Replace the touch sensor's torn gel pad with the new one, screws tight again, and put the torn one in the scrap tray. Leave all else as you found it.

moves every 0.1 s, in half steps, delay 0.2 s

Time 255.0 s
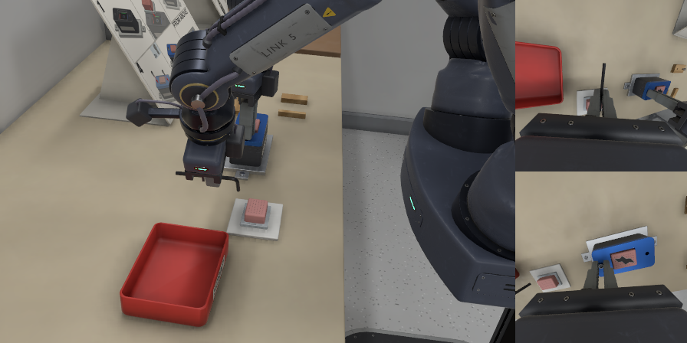C533 R501615454500600500519500598009e552507486 L489612412504591542511458590004e541508362

R500500500498388501500
R500500500498388501500
R501500502500388500500
R501500502500386500500
R500500500500388500500
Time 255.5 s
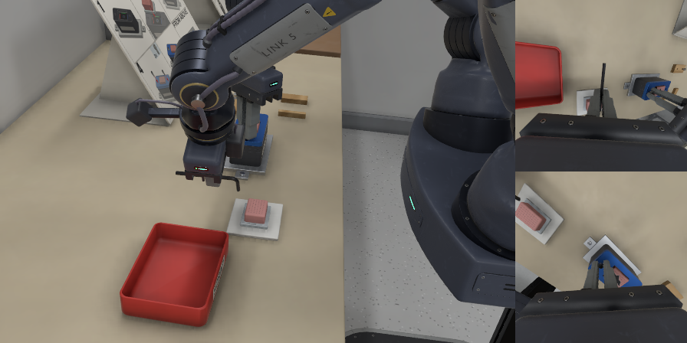C533 R501615454500600499426501567009e549510495 L489612412504591542511458590004e541508362

R501500502500386500500e484526532
R501500502500386500500
R501500502498386501500
R501500502498386501500
R501500502500388500500
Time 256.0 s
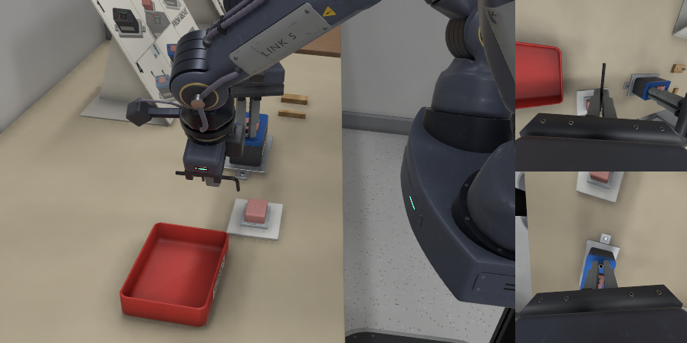C533 R501615454501600500405501469009e546516503 L489612412504591542511458590004e541508362

R503500501501386502500
R501500502501386502500
R501500502500388500500
R501500502500388500500e489532525
R501498502500396500500
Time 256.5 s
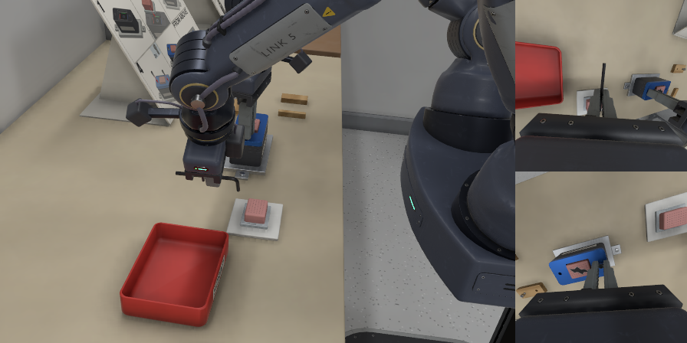C533 R501615454500600501480501402009e544522509 L489612412504591542511458590004e541508362

R501496502500432500500
R503492501500476500500
hold
hold
hold
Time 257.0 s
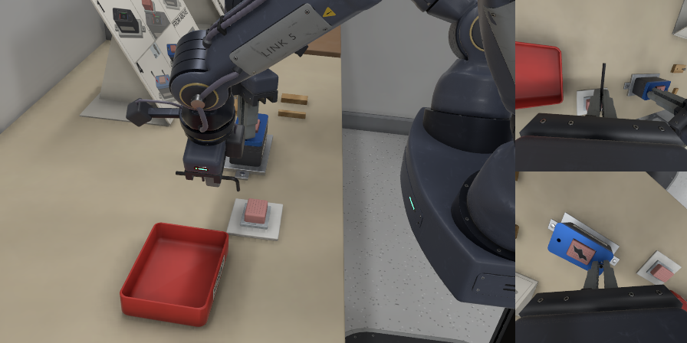C533 R501615454500600501549501413009e542527513 L489612412504591542511458590004e541508362

hold
hold
R503494501
R504490502
R504486502
R501484502500502500500
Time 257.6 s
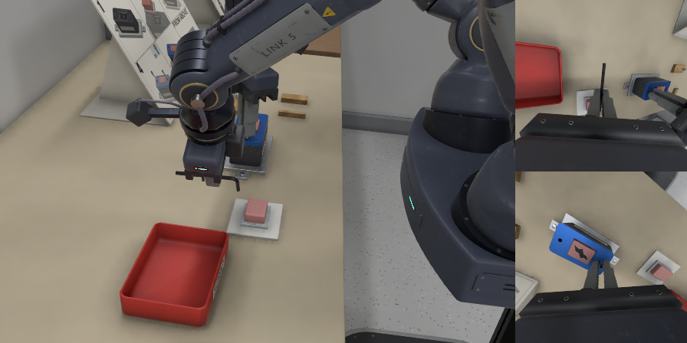C533 R501614454500600501548501412009e542526513 L489612412504591542511458590004e541508362

R501478506500512500500
R500476512500522500500
R499480522500530500500
R497488530500534500500
R497494534498538501500
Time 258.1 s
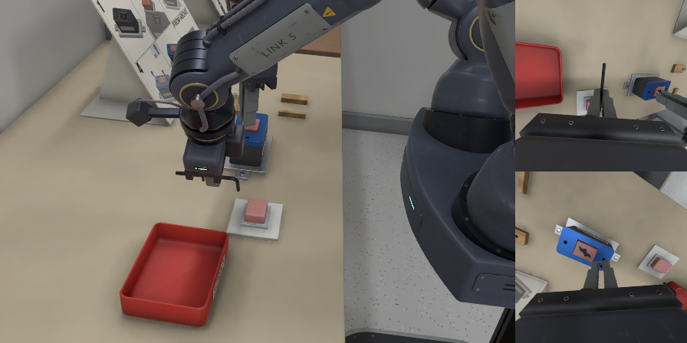C533 R501609456500600500538500408009e545524514 L489612412504591542511458590004e541508362

R498496536498538501500
R496498537500538500500
R496500537500538500500
R495498538500538500500
R495498538500538500500
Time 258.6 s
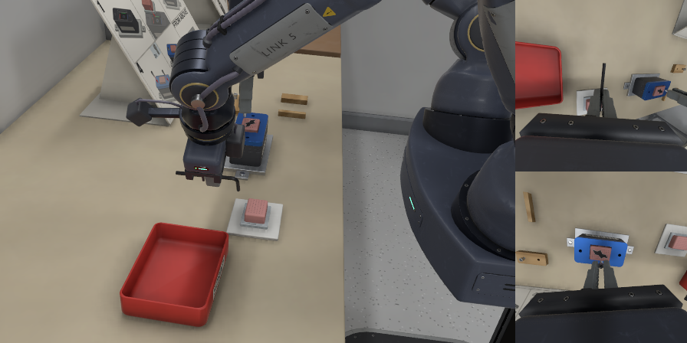C533 R499608465500600500505500400009e550520517 L489612412504591542511458590004e541508362

R494498536500538500500
R495498535500538500500
R496500537500536500500
R497500539500536500500
R497500539502538499500
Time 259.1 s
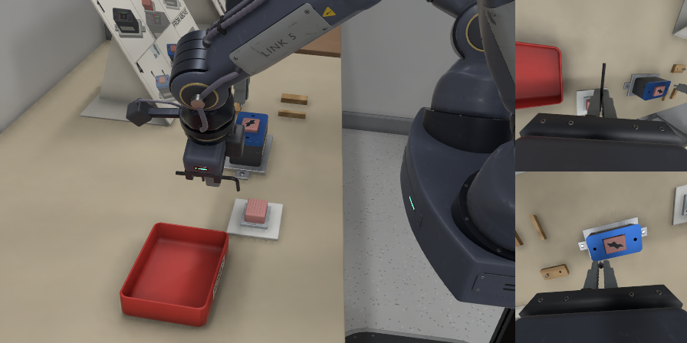C533 R498608475500600500470500405009e553518520 L489612412504591542511458590004e541508362

R498498536500538500500
R498500536500538500500e508500514
R497504539501538502500
R496506537501538502500
R496508537500538500500
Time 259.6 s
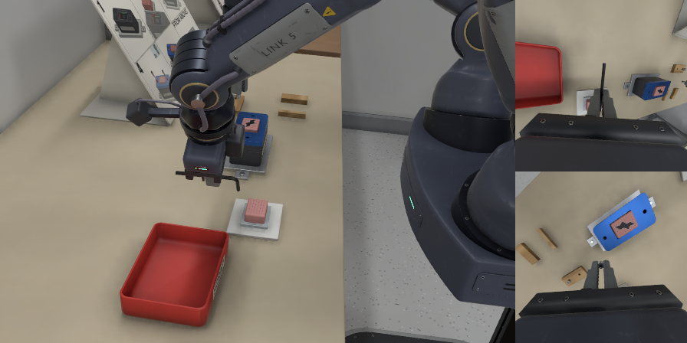C533 R496608485500600500439500421009e557517522 L489612412504591542511458590004e541508362

R498510536500538500500
R497512534500536500500
R496514537500538500500
R496516537500538500500
R497514534500536500500
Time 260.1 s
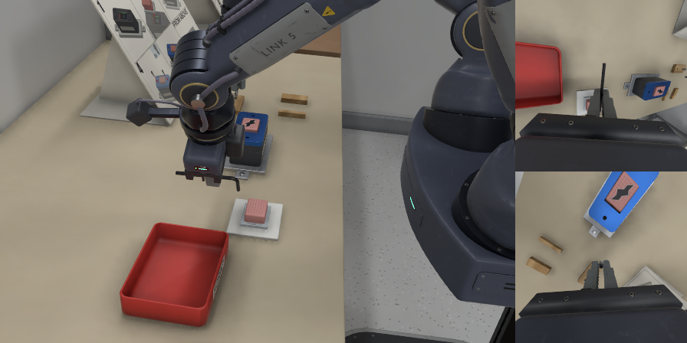C533 R495611495500600500416500446009e558517524 L489612412504591542511458590004e541508362

R497514534500536500500
R497514534500538500500
R498516532500538500500
R497518527501538502500
R498522524503538501500
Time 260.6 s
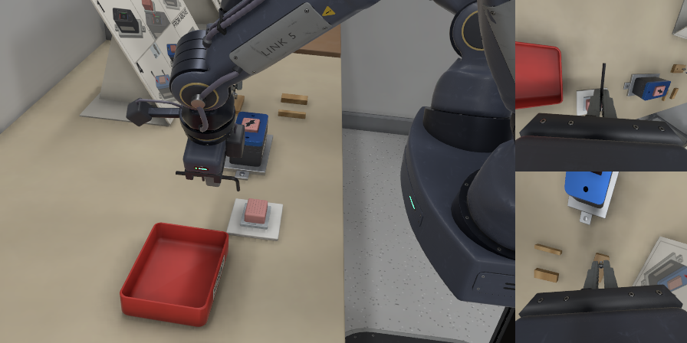C533 R494616504500600499402500479009e558518526 L489612412504591542511458590004e541508362

R500524516500532500500
R502526508500528500500
R504522502500520500500
R502516499500512500500
R502508499500506500500
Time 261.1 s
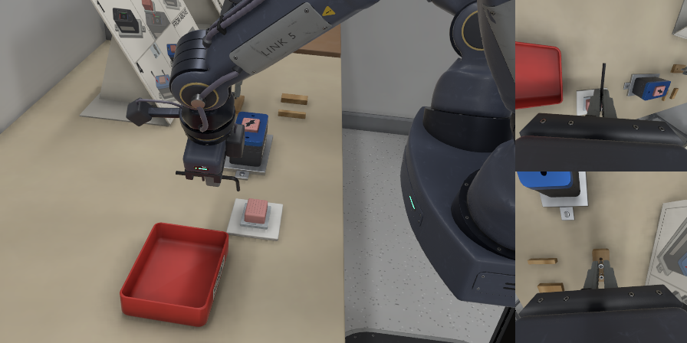C533 R493622509500600500400500509009e557520526 L489612412504591542511458590004e541508362

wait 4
R502498499
R501498497
hold
hold
hold
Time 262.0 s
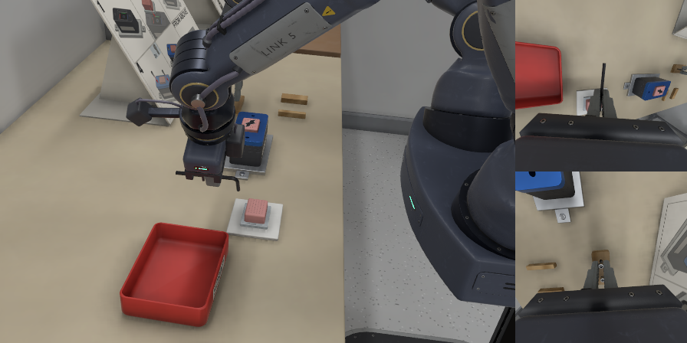C533 R493624508500600500401500512009e555520525 L489612412504591542511458590004e541508362

R503500501500502500500
R503502501
R502504499
R502504499501500502500
R502504499
R503504501
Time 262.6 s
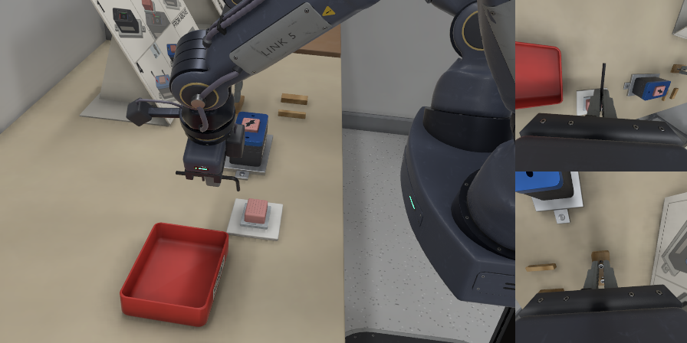C533 R493625508500600500401500513009e555521525 L489612412504591542511458590004e541508362

R503506501
hold
R500504500
hold
hold
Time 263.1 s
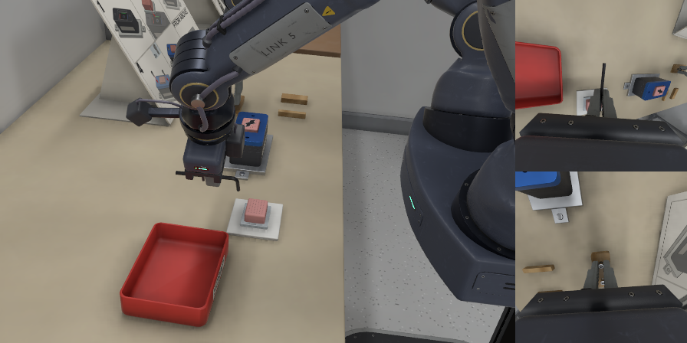C533 R493626509500600500401500513009e555521525 L489612412504591542511458590004e541508362

hold
R502498499500500500509
hold
hold
hold
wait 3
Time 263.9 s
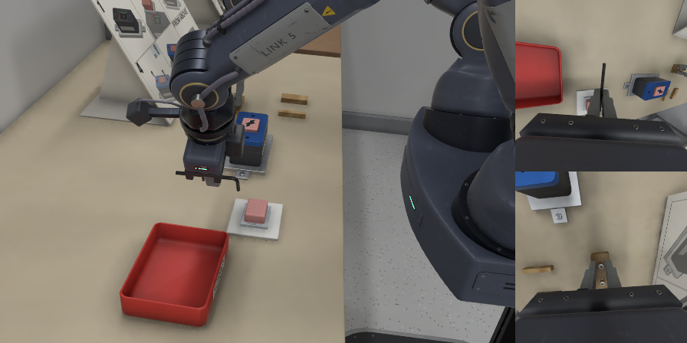C533 R493627509500600500401500513018e554522525 L489612412504591542511458590004e541508362

hold
R502486499
R502472496500500500510
R503454489
R506446478500498500526
R509444455
R514452436500500500517
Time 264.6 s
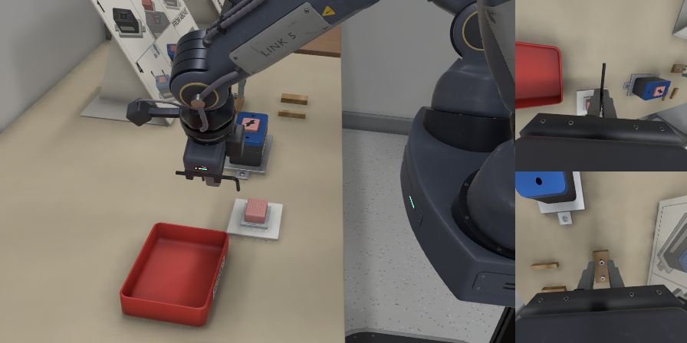C533 R493620507500600500401500513031e556519525 L489612412504591542511458590004e541508362

R517464423
R519474419500500500506e497488476
R520486412
R522492411499500498507
R521494413
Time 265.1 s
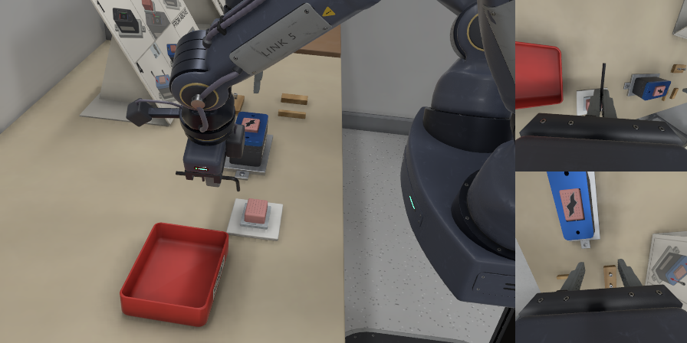C533 R497610489500600500401500513061e559512518 L489612412504591542511458590004e541508362

R520496416498500501504
R518502424
R516512440500500500500
R510520466
R506522487
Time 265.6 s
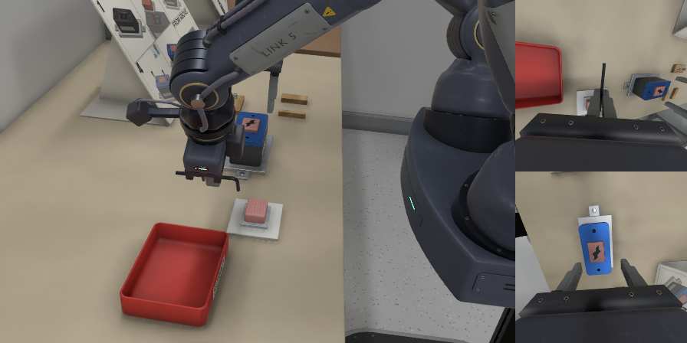C533 R501610467500600500401500513072e555511510 L489612412504591542511458590004e541508362

R503516498
R503504501
hold
hold
R503502501
R503508501500500500497
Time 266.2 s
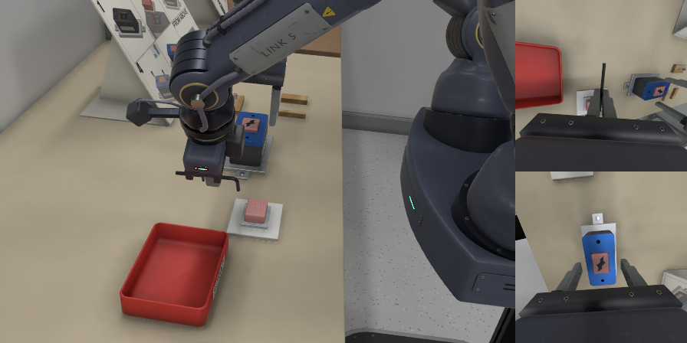C533 R502614464500600500401500513072e552512507 L489612412504591542511458590004e541508362

R504512502
R504514502
R503512501
R503510501
hold
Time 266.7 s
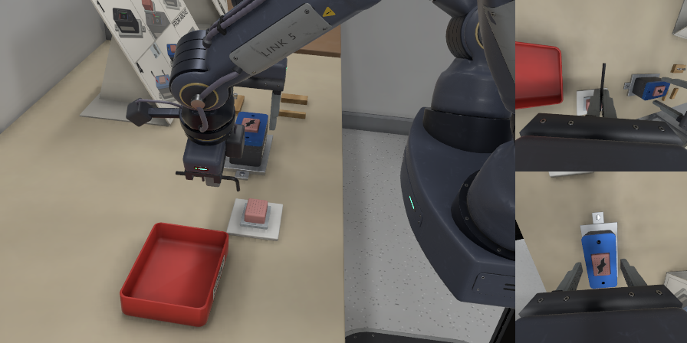C533 R503617465500600500401500513069e551513507 L489612412504591542511458590004e541508362

hold
hold
R502498499500500500494
hold
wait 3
R501500502500500500494
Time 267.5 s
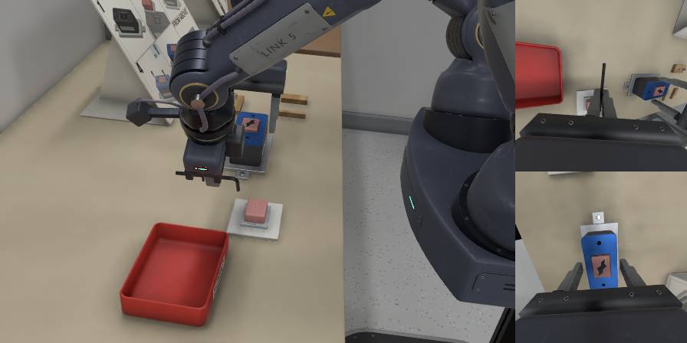C533 R503618465500600500401500513069e551513507 L489612412504591542511458590004e541508362

hold
R503500501500500500494
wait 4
R503496501
R503492501
R502488499
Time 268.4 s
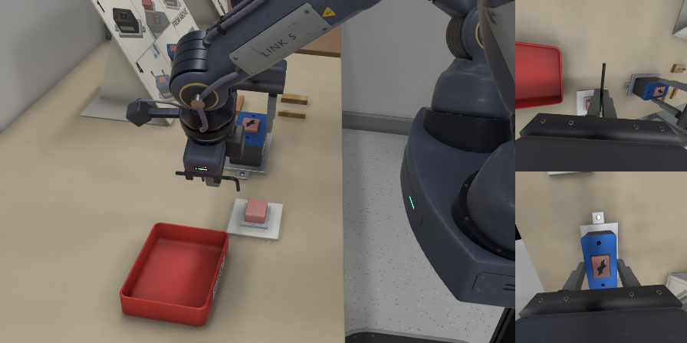C533 R503618465500600500401500513058e551513507 L489612412504591542511458590004e541508362

R502484499
R502482499
R502482499
R502482499
R502482499
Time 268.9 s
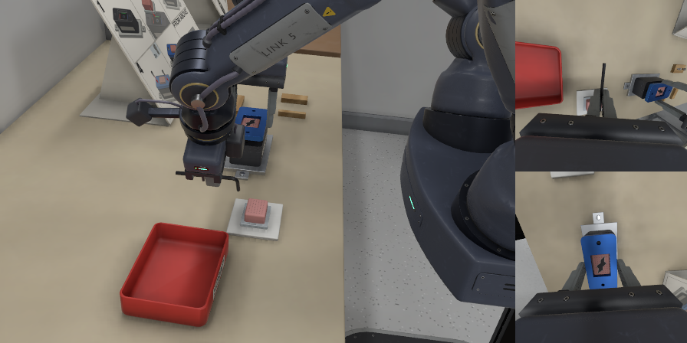C533 R503615465500600500401500513058e552512507 L489612412504591542511458590004e541508362

R503486501
R503490501
hold
hold
hold
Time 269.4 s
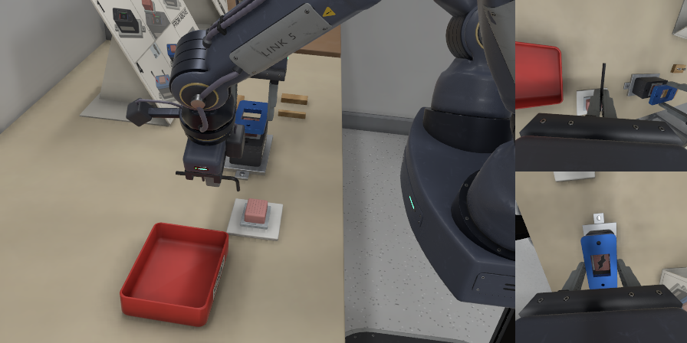C533 R503611464500600500401500513058e553511507 L489612412504591542511458590004e541508362

R489498502
R472498503
R452500505
R437502507
R419500508
R415502509
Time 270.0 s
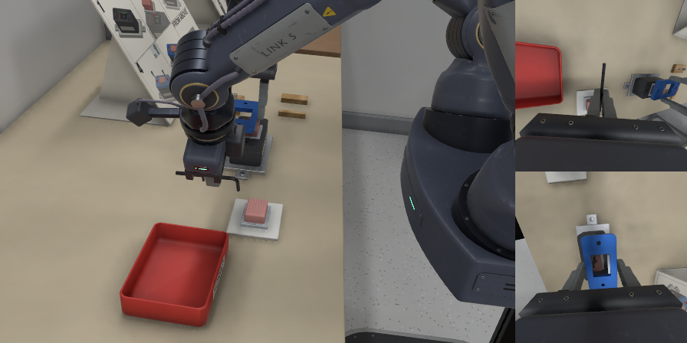C533 R497611465501600500401501513058e550513507 L489612412504591542511458590004e541508362

R430524507
R454552504
R479564503
R492562502
R501550502
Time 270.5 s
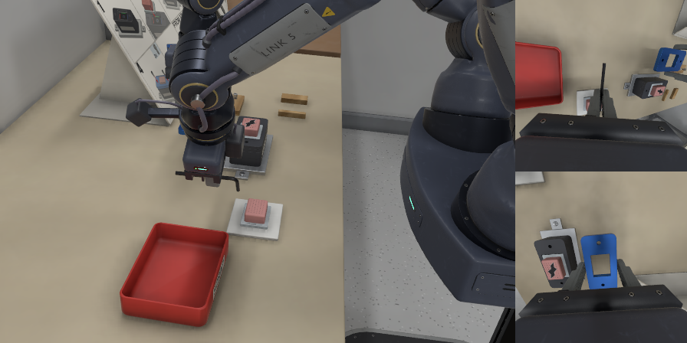C533 R478617467501600500401501513058e539525503 L489612412504591542511458590004e541508362

R504536502
R504522502e492516507
R503512501
hold
R502500499
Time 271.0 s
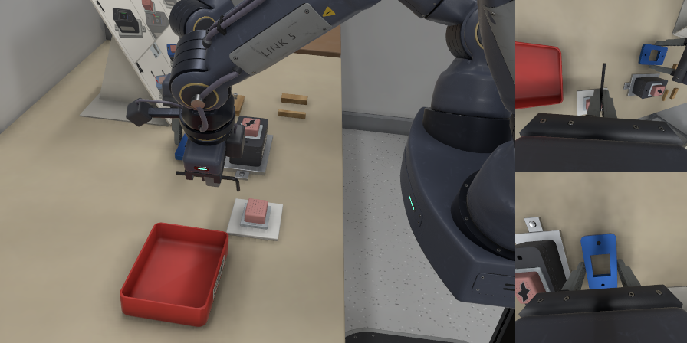C533 R477629467500600500401500513058e535531503 L489612412504591542511458590004e541508362

hold
hold
R503500501500500500514
R503500501500500500510
hold
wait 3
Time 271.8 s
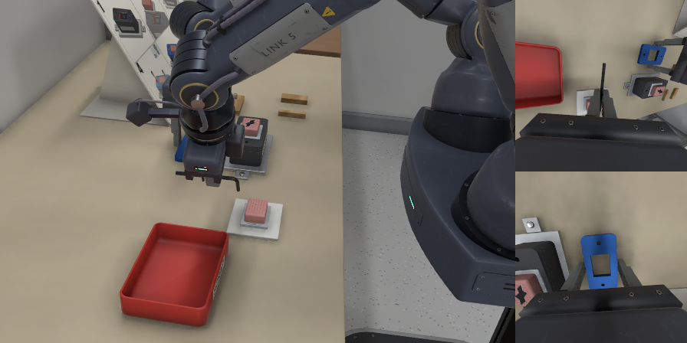C533 R477630467500600500401500513067e535532503 L489612412504591542511458590004e541508362

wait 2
R502486499
R503470501
R503452501
R505438501
R507426500
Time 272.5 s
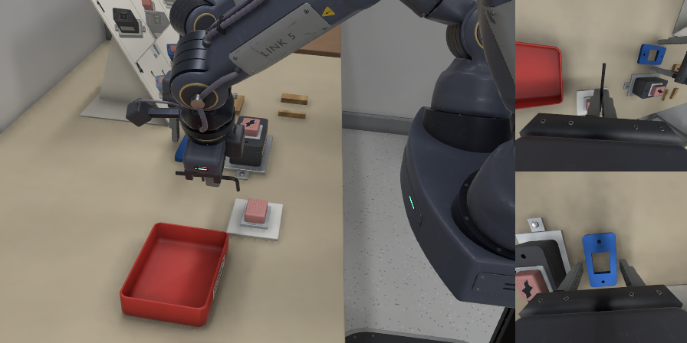C533 R477626467500600500401500513068e535530503 L489612412504591542511458590004e541508362

R513424499500500500494
R539442495
R568466490
R583484491500502500500
R584494490
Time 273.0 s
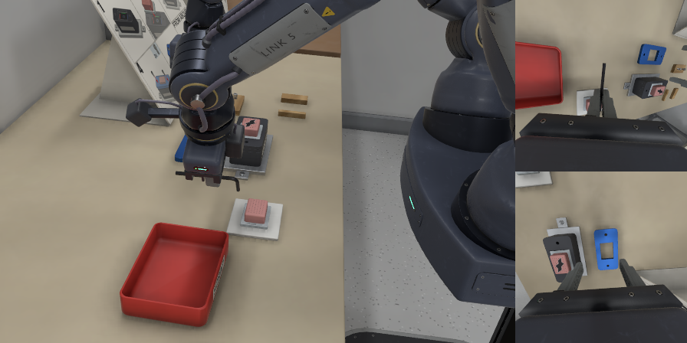C533 R483610467500600500401500513068e543520505 L489612412504591542511458590004e541508362

R573502494500500500494
R561508494
R540514497499500498494
R520516498
R506512499500500500496
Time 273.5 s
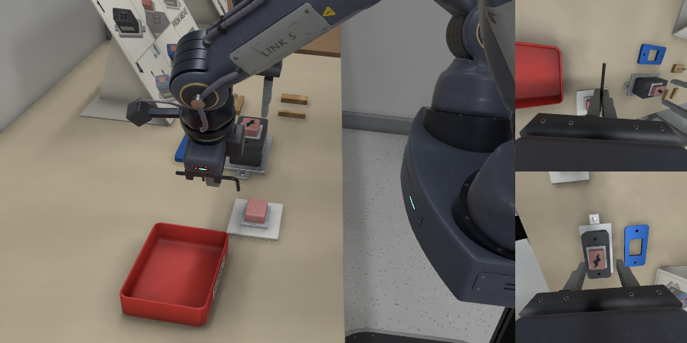C533 R501610464499600500401499513050e553511507 L489612412504591542511458590004e541508362

R504504500500500500500
hold
hold
R500504500
R500510500500500500497
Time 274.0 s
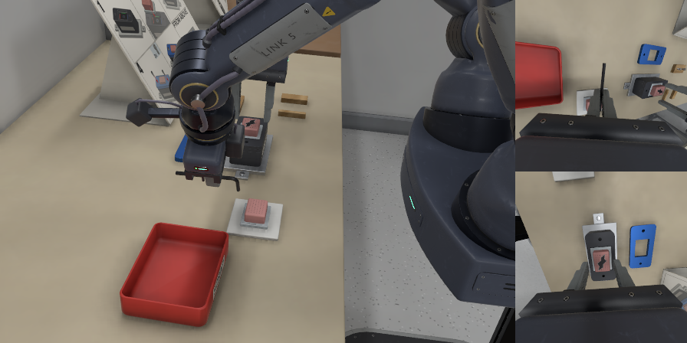C533 R503612464500600500401500514046e553511507 L489612412504591542511458590004e541508362

R501518502
R501520502
R503518501
R503512501
hold
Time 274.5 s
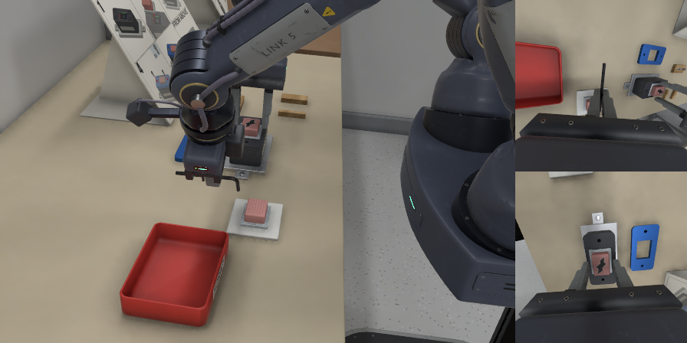C533 R502616465500600500401500514043e551512507 L489612412504591542511458590004e541508362

R503500501500498500497
hold
hold
R500500500500500500497
hold
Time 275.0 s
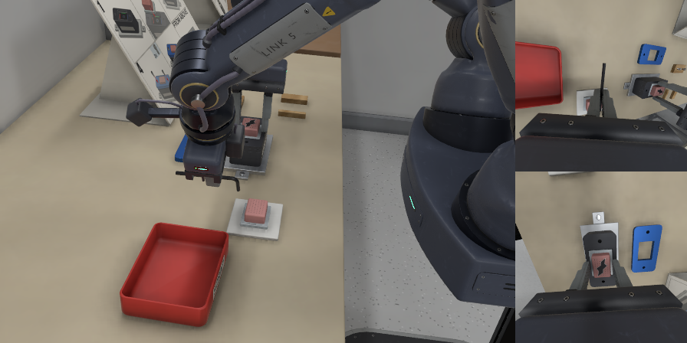C533 R503617465500600500401500513040e551513507 L489612412504591542511458590004e541508362

R503498501500500500497
R503498501
R503498501500500500497
hold
R502498499500500500497
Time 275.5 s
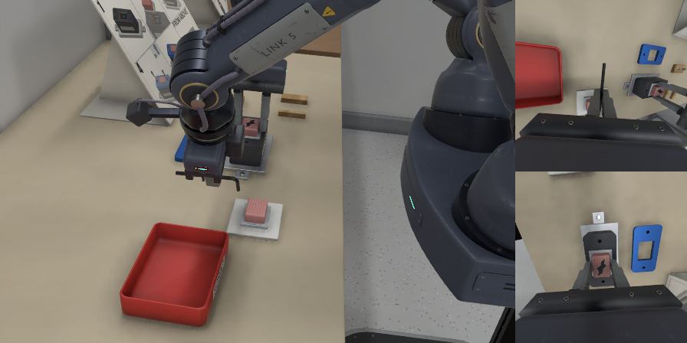C533 R503618465500600500401500513032e551513507 L489612412504591542511458590004e541508362

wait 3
R503496501
R503492501
R503484501
R502480499
R502478499
R503482501e506498506
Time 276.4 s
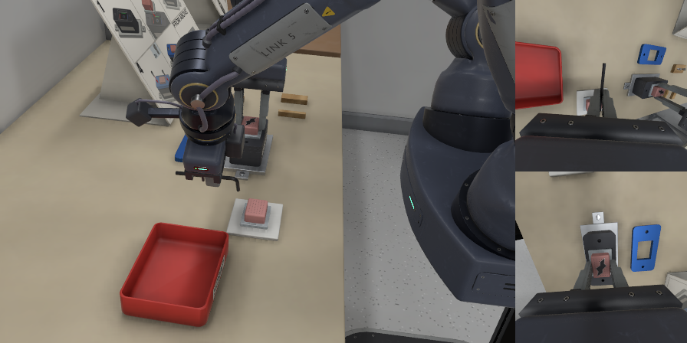C533 R503616465500600500401500513032e551512507 L489612412504591542511458590004e541508362

R503484501e504500507
R503488501
R503492501
hold
hold
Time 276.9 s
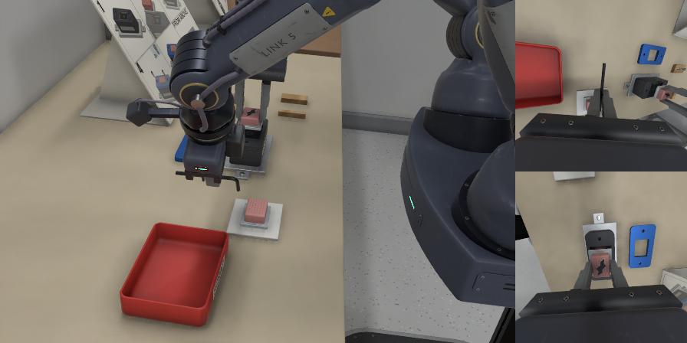C533 R503612465500600500401500513032e553511508 L489612412504591542511458590004e541508362

hold
L501498486
R502500499 L501496469
R499500487 L499494447
R494498471 L500494433
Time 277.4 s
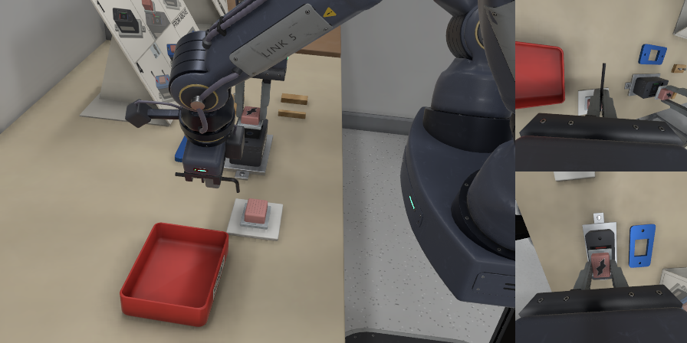C533 R503612465500600500401500513032e553511508 L489612410504591542511458590004e541508362

R489496453 L499492415
R483496436 L500492405
R480498419 L499492401
R477498409 L500494402500502500500
R476498408501500502500 L500494402
